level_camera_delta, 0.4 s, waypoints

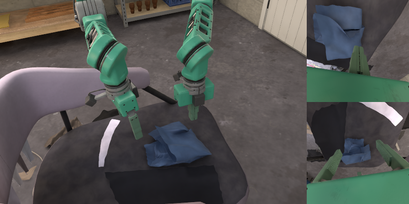R -106 553 549, 9 99 5, -49 0 87, 100. L 90 610 610, 1 100 -3, 96 0 29, 0. Base. Camera 1171, -4 65 76, 100 7 0

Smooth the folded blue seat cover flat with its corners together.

R500500500500500500500 L494497479500500500534 B499500500
